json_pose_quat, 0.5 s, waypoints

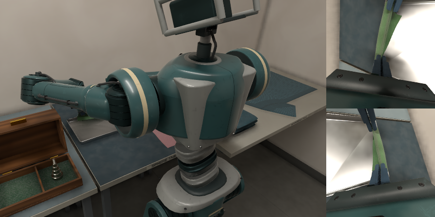R 622 73 61, 36 53 -77, 91 0 42, 4. L 620 202 61, 42 -17 -89, -91 0 -42, 3. Base. Camera -458 453 718, 71 -48 -51, -54 -84 5
{"right": {"position": [0.622, 0.073, 0.061], "rotation": [0.042, -0.620, -0.708, -0.336], "gripper": 0.004}, "left": {"position": [0.620, 0.202, 0.061], "rotation": [0.093, -0.675, 0.700, -0.214], "gripper": 0.003}, "base": [0.000, 0.000, 0.000]}

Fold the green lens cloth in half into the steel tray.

{"right": {"position": [0.603, 0.072, 0.051], "rotation": [0.041, -0.620, -0.708, -0.336], "gripper": 0.006}, "left": {"position": [0.602, 0.202, 0.049], "gripper": 0.000}}
